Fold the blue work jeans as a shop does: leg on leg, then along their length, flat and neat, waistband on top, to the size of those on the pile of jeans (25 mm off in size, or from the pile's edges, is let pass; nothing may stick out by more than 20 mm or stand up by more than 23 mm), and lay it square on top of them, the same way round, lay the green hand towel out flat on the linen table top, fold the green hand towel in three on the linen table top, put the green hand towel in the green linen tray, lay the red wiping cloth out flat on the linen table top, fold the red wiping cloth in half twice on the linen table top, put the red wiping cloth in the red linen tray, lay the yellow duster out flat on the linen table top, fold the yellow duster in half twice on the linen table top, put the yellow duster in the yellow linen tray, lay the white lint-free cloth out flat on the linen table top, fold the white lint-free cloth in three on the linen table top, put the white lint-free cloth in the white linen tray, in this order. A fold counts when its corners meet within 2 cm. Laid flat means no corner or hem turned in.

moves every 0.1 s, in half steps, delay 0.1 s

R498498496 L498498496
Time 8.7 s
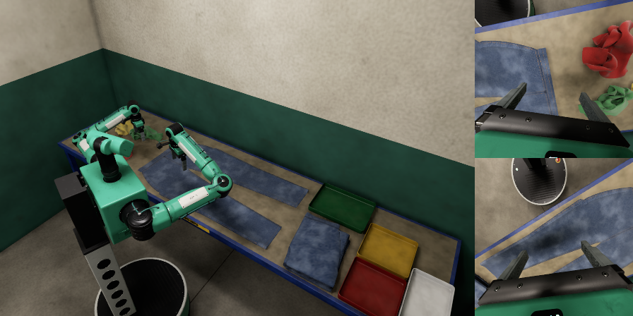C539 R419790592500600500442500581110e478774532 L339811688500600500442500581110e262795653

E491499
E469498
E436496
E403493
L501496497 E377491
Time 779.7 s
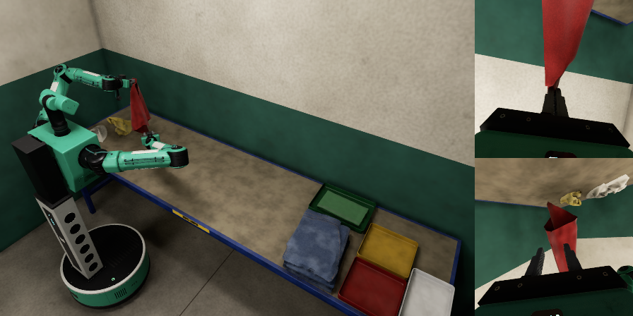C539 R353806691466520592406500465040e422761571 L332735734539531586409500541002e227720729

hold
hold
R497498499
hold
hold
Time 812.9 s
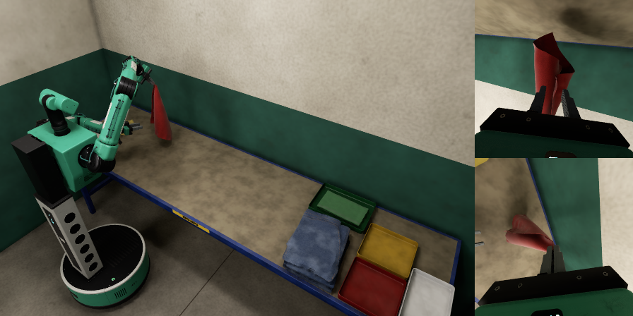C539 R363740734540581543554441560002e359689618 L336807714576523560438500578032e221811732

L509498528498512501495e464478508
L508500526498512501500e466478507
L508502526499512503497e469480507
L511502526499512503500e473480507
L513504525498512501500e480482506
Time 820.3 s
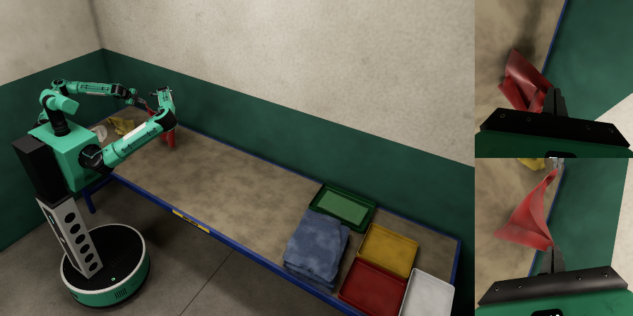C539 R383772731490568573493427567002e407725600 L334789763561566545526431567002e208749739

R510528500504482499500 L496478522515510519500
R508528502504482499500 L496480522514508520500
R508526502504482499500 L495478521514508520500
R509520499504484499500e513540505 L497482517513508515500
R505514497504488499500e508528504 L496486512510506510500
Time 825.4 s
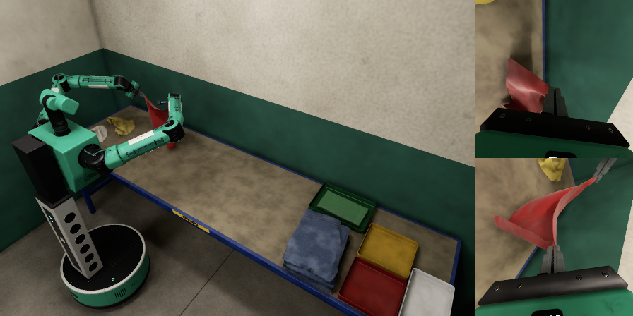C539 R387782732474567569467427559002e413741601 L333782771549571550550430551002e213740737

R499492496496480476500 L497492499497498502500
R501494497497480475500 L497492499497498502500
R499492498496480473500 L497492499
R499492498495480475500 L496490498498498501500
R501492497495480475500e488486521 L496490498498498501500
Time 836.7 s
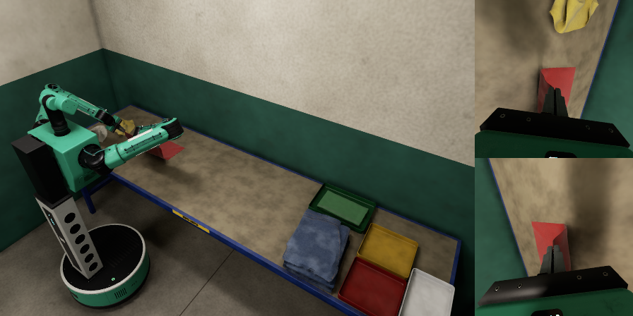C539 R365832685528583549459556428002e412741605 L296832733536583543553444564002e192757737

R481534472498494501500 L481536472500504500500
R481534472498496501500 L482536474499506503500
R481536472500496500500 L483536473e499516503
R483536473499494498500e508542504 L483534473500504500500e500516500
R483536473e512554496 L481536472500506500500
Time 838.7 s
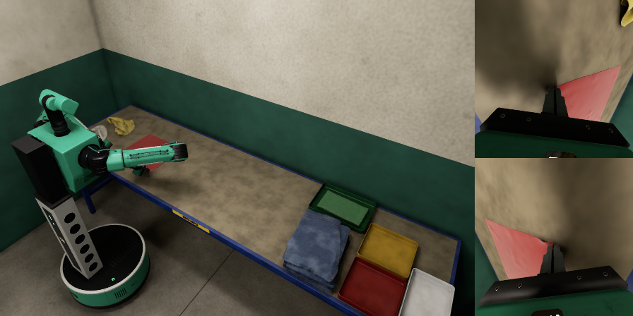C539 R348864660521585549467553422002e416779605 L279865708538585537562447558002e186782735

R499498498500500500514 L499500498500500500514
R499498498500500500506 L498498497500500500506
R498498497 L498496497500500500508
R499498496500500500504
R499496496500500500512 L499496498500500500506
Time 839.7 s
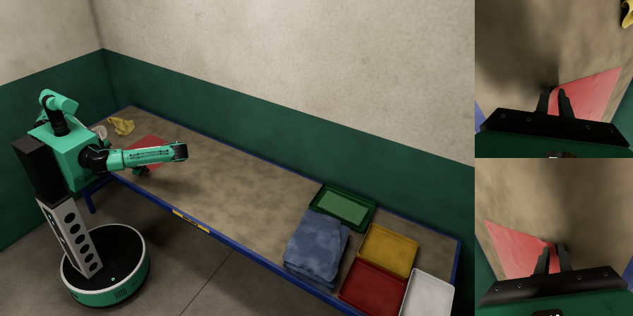C539 R348864658520586547467551421018e416779604 L277864708537586535562449559018e185781735

R504498481492500503503 L481498494495500506503
R502498479491500504500 L479498495493500507500
R502498479491500504500e507498478 L481498494493500507500
R502498479492500503500e507500475 L482498495495500506500
R505496479492500503507e506492481 L482494495495500506507
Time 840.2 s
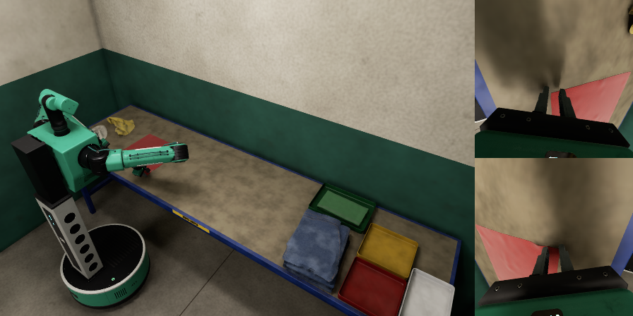C539 R349864653517590540465544417021e418777600 L272864707532590530565456562021e181778733

R511480480489502505500 L478478500491496508500
R516462481486506507506 L476460507489494512506
R517448483486508507500 L478448510489492512500
R516450481486508507506 L478450510488492511506
R518450480485508506500 L480450509488492511500
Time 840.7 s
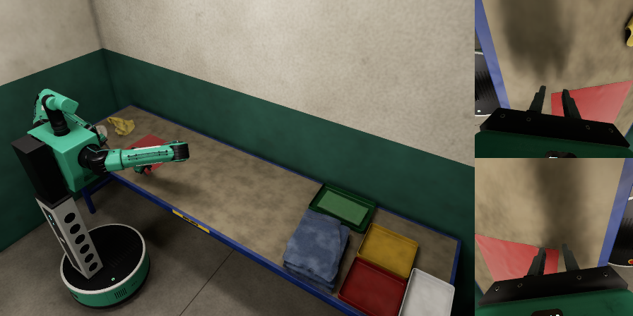C539 R353855649513595529459532414040e420769592 L266856708522595523566468568040e175772731

R518450480485508506506 L480450509488492511506
R517450483486508507500 L478448510489492512500e480466489
R516454484487508506500 L479452508491492511500
R509470489491506504500 L488470504493496507500
L496490501497498502500
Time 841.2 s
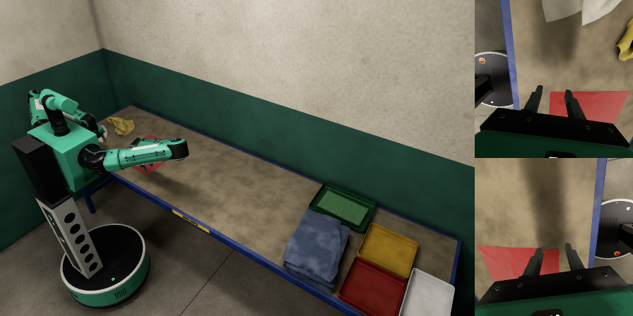C539 R357843644509598516452518414046e421758583 L261843711512598514563481575046e169763728

hold
hold
hold
hold
R492500506500508500500e496494522 L516498506501508502500
R481500515499518503500 L535500515499516503500
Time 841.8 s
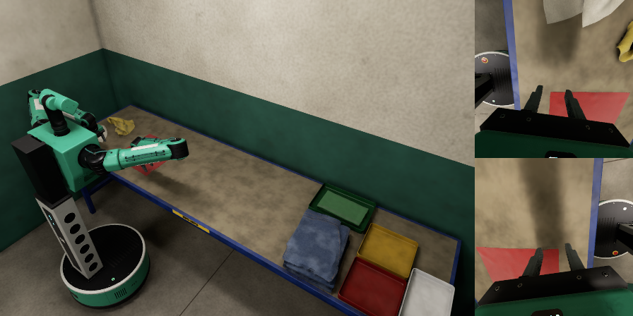C539 R357843644509599515451517414046e421757582 L260842711511598514563482576046e168763727

R471502525496526505500 L550500523501524504500
R464502530496530505500 L559500529501528504504e572480530
R462502529496532505500 L565498530501530504500
R462500529497534507500 L565498530501530504497
R462500529497534507500 L564498529501530504500
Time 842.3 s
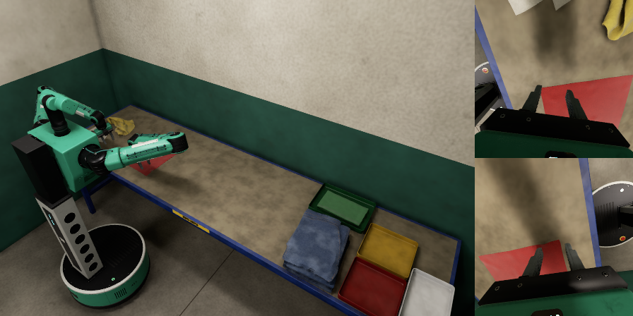C539 R350843651508599510432513428046e418757597 L274843718510599511579485560050e183759734

R463500528496534505504 L564496529501530504500
R463502528496532505500 L564496529501530504500
R462504529497532507497e479508551 L565498530501530504500
R462504529497534507500 L565498530501530504500
R462504529497534507500 L565498530501530504504
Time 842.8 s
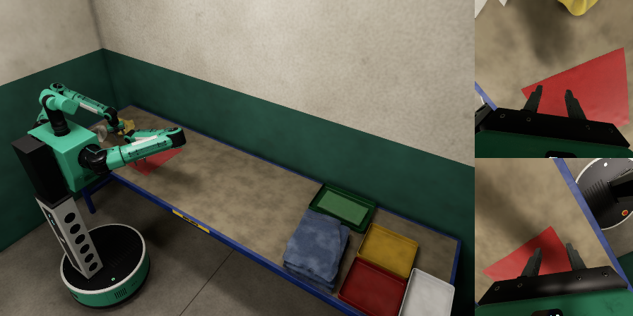C539 R339844659505600504412506453047e413760613 L292843727508599509593490535047e202757739

R463506528497534507500 L564502529502530506500e571498507
R466508528496532505500 L565502528502528506500e573498503
R467512526498532504500 L571506526501530504497e574508502
R469512526499534503500 L572514523499530503500e572516501
R473514524501534502500 L573520520498530501500e572520499
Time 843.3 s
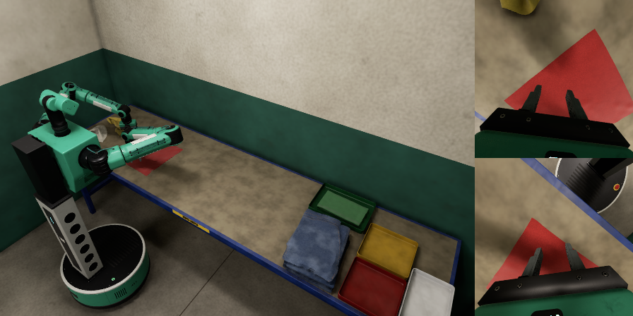C539 R330847667501600500402501483047e407765624 L310844735504600507600495508050e221757741

R473520521501534502500 L571524519498530501500
R473520521500534500500 L573526518499530503500
R474520523500534500500 L573526518499530503500
R475522520501534502500 L573526518498530501500
R475524520501534502500e478520525 L574526519498530501500
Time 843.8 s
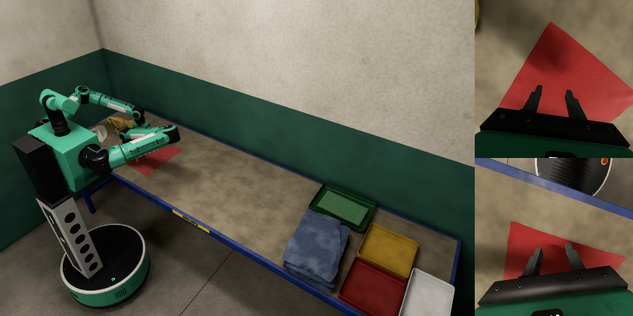C539 R323852674500600500401500515047e401770633 L330851741503600504598498479048e241764739

R475524520502534499500 L573526518499530503500
R475522520502534499500 L575526516499530503500
R476522519500534500500 L573526518499530503500
R478520520500532500500 L573526518500530500500
R481518515500526500500 L558520513500524500500
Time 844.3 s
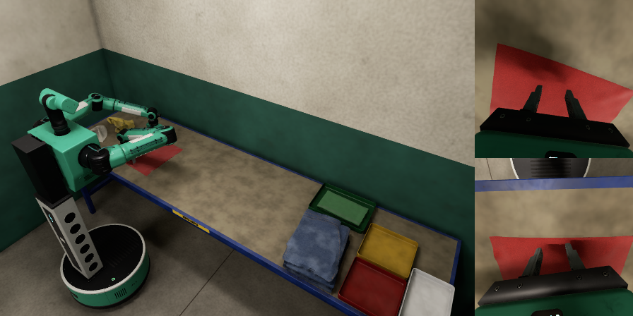C539 R317858679500600500410500543047e395776639 L348858746501600501589500455048e262774732

R485512510503518501500 L537514508500516500500
R491504504503510501500 L519506504
R496500501 L504500499502502499500
hold
hold
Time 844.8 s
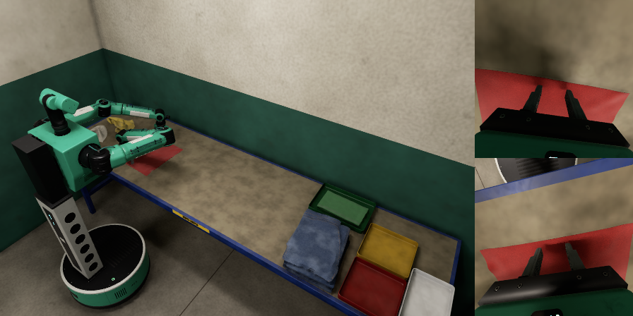C539 R313862683500600500419500559047e392780642 L360862748500600500581500441048e273780725

hold
hold
hold
L498496501
hold
L499498498
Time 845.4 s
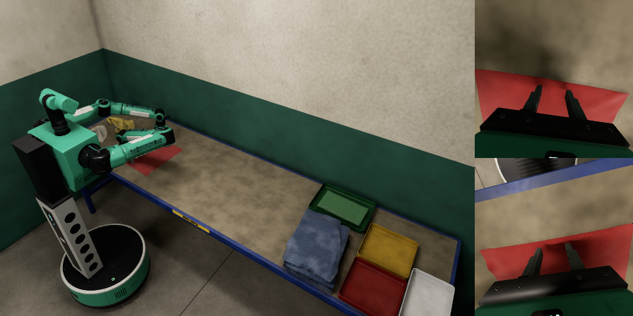C539 R313862683500600501419500559047e392780642 L360862749501600500581500441048e273780726

hold
hold
R499512498 L498510497
R499522498 L498520497e515512490
R498522497 L499520498e515512490
R498514497 L499512498
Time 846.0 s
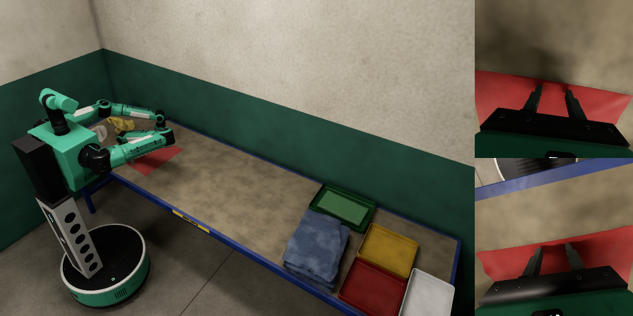C539 R313865683500600501419500559047e391781642 L360865749501600500581500441048e274781725

R498508497 L498508497
R499504498 L499504498
R501504497 L499504498
R502504499 L498504497
R500502500
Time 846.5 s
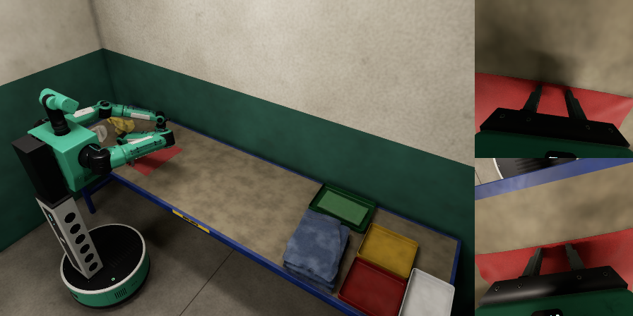C539 R313867682500600500419500559047e391783642 L360867749501600500581500441048e274782724

hold
L499500498
hold
hold
L499502498
R500502500
R500504500 L499504498
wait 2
R499504498500500500496 L499504498500500500495
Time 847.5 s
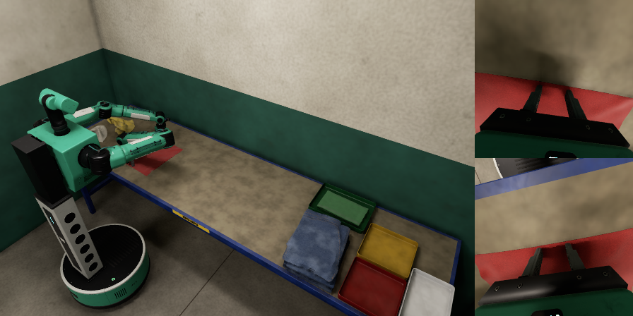C539 R313867683500600500419500559047e391783642 L360867749501600501581500441048e275782724

hold
hold
R500504500500500500497
hold
hold
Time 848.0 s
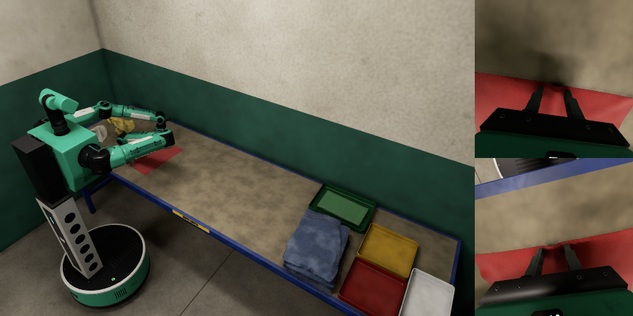C539 R313867683500600500419500558040e391783642 L360867749500600501581500441043e275782724

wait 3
R500502500500500500505
hold
R500504500
hold
R499504498500500500505
R499504498500500500505
R501504497500500500497
hold
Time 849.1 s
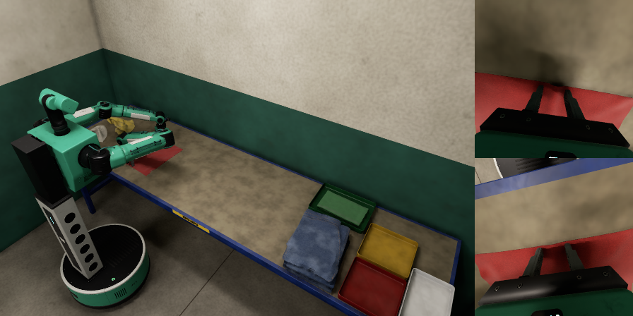C539 R313867683500600500419500558042e391783642 L360867749500600501581500441043e275782724

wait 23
L499506498
hold
L498504497
hold
hold
hold
hold
hold
hold
hold
R500504500500502500495 L499504498500500500494
hold
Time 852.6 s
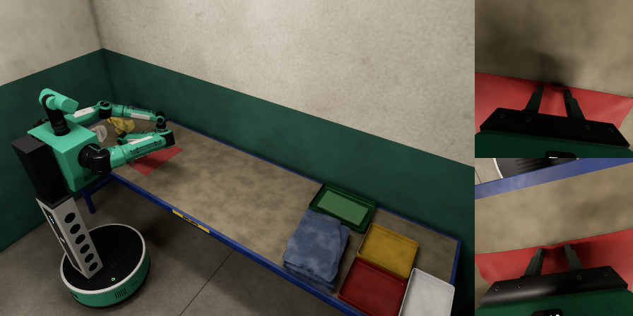C539 R313867683500600500419500558042e391783642 L360867749501600501581500441043e275782724

hold
L496506498
R499504498500500500494 L496506498498500501495
hold
R501506497500500500495 L499504498500500500494
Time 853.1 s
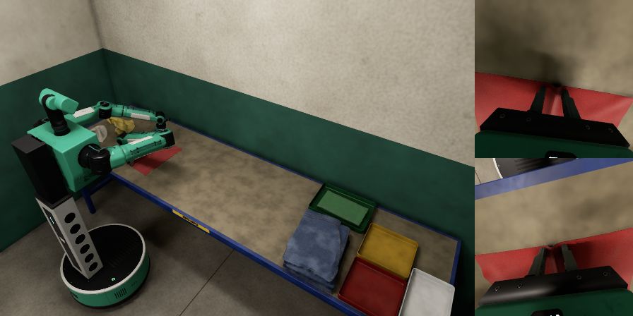C539 R313867683500600500419500559031e391784642 L360867749500600500581500441032e275783724

hold
R499504498500500500495 L499504498500500500495
hold
hold
hold
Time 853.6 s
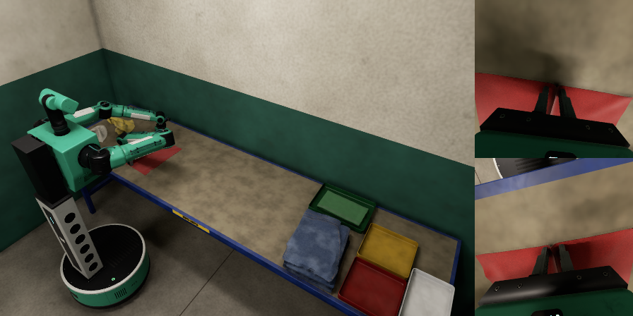C539 R313867683500600500419500559022e391784642 L360867749500600500581500441021e275783724

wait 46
R500504500500500500494 L498506497500500500494
hold
L497504499
L497504499
R501504497500500500495 L497504499500500500495
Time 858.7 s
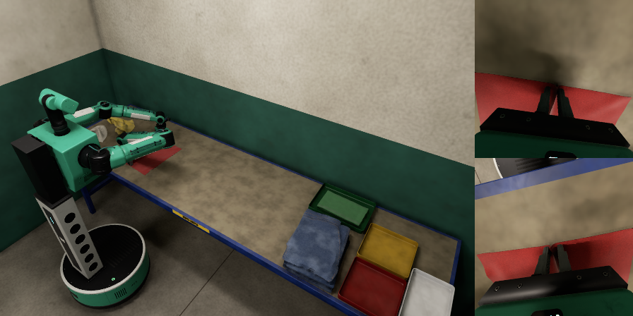C539 R313867683500600500419500559016e391784642 L360867749500600500581500441015e275783724

hold
R499504498500500500497 L497506499500500500497
L497504499
R500504500500500500497
hold
